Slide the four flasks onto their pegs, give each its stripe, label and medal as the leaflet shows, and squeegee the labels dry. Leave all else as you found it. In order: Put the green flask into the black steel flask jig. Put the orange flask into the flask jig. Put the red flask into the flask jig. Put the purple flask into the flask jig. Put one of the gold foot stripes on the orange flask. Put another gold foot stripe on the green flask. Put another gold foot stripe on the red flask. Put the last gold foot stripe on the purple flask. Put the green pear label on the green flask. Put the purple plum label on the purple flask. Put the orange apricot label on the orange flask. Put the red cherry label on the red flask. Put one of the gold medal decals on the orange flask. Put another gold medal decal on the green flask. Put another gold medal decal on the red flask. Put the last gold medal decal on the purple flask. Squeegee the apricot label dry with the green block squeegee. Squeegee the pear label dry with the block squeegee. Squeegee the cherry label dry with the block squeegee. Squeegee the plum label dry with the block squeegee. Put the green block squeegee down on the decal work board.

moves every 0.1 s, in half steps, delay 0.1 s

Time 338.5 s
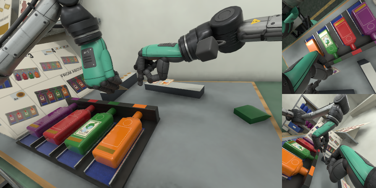C526 R495535338448582525426443536000t521544580i518547624m506544575r490540567l478539560e581514248 L475534339527572564519431570000t515460625i517449626m506456567r490458559l478460553e407525298 E529507

R473496513 L496496496498508500500
R480502509 L498500498
R490496506
hold
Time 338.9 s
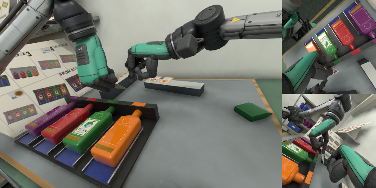C526 R489533341448582525427443536000t521544580i518547624m506544575r490540567l478539560e576514251 L474533338530573562523432569000t515460625i517449626m506456567r490458559l478460553e405523297 E529507

hold
hold
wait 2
B499502500
B496507500
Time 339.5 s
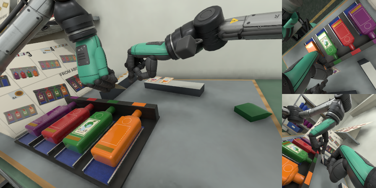C526 R489533341448582525427442536000t521544580i518547624m506544575r490540567l478539560e575514251 L474533338530573562523432569000t515460625i517449626m506456567r490458559l478460553e405523297 E529507

R496498500 B492515500
L494500498500500500500 B487523500
B483530499
B480536499
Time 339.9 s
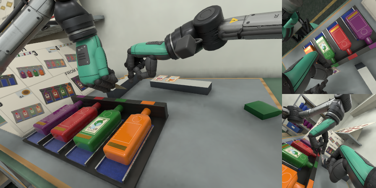C526 R489533341448582525427442536000t521544580i518547624m506544575r490540567l478539560e577514251 L474533337529573562523432569000t515460625i517449626m506456567r490458559l478460553e407523297 E529507

L498498500 B478541499
B476543499
B475545500
B475546500
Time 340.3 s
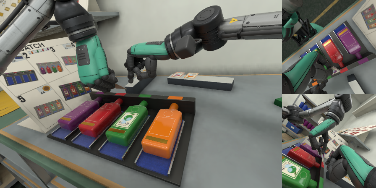C526 R489533341448582525427442536000t521544580i518547624m506544575r490540567l478539560e578514251 L474533338529573562523432570000t515460625i517449626m506456567r490458559l478460553e408523297 E529507

B476544499
B477541499
B479537500
B483531500
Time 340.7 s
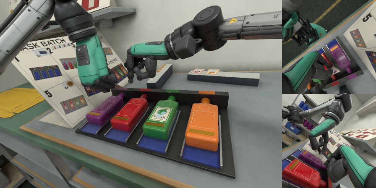C526 R489533341448582525427442536000t521544580i518547624m506544575r490540567l478539560e578514251 L474533338529573562523432569000t515460625i517449626m506456567r490458559l478460553e408523297 E529507

B487524500
B491517499
B495509499
hold
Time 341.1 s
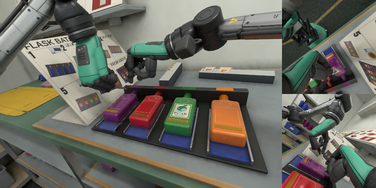C526 R489533341448582525426443536000t521544580i518547624m506544575r490540567l478539560e576514251 L474533338530573562523432569000t515460625i517449626m506456567r490458559l478460553e406523297 E529507

hold
hold
hold
hold
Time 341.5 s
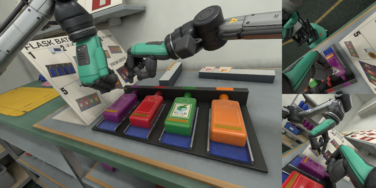C526 R489533341448582525427442536000t521544580i518547624m506544575r490540567l478539560e575514251 L474533338529573562523432569000t515460625i517449626m506456567r490458559l478460553e405523297 E529507

L500504500
L500508500
L500512500498500500500
L500514500498500498500
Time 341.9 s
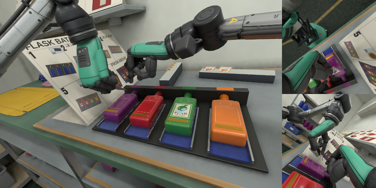C526 R489533341448582525427442536000t521544580i518547624m506544575r490540567l478539560e575514251 L474534338529573562523432570000t515460625i517449626m506456567r490458559l478460553e405524297 E529507

R498504498 L500514500
R498510498 L500512500
R498516500 L500512498498500500500
R498518500 L500512500
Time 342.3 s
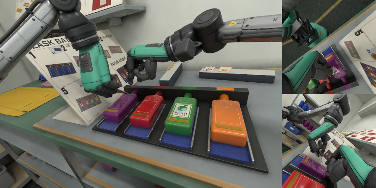C526 R489535341448582525427442536000t521544580i518547624m506544575r490540567l478539560e575514251 L474538338530573561523432570000t515460625i517449626m506456567r490458559l478460553e404525297 E529507

R496518500 L500514500498498498500t502494498
R496518498 L500514500
R494518498 L500512500498500500500
R494518498 L500512498496500502500
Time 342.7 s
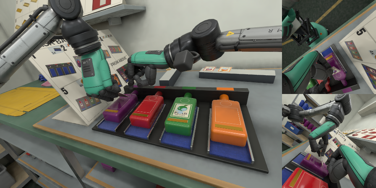C526 R488539341448582525427442536000t521544580i518547624m506544575r490540567l478539560e576516252 L474541338530574560521433571000t515460624i517449626m506456567r490458559l478460553e403526296 E529507

R492518500 L498512496
R490514501 L496510492498500502500
R486510503 L496510492
R486508503 L496510494
